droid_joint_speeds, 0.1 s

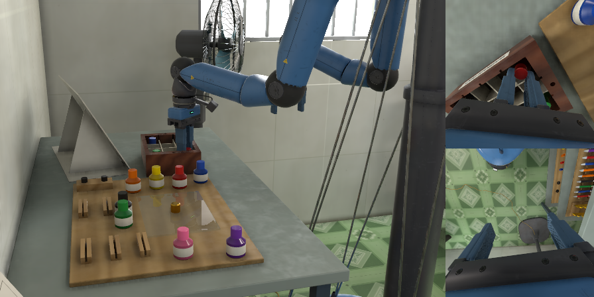R joints 0 -6 117 0 -111 33, 390 -216 120, 0 0 -100, 54 84 0, 94. L joints -1 10 89 0 -99 3, 499 211 66, 0 0 -100, -4 100 0, 20. Torso joints 765. Base. Camera -396 1317 496, 54 -79 -29, -82 -57 1

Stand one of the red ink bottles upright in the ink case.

[0.00, 0.00, 0.00, 0.00, 0.00, 0.00, 0.00, 0.00, 0.01, -0.03, 0.00, 0.02, 0.00, 1.00, 0.000, 0.000, 0.000, 0.00]
